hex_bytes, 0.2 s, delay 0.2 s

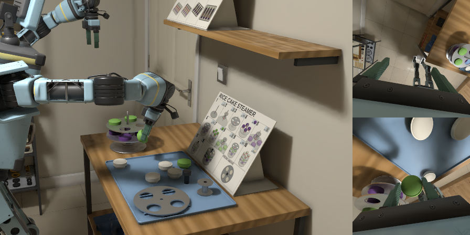R -109 602 1572, -33 94 5, -17 -1 -98, 54. L -409 321 2088, 0 100 0, 48 0 -88, 110. Base. Camera 725, 1 32 95, 100 -2 0

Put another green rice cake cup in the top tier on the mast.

7B175878E7E79AB78A8C1800800800800800800000800800800
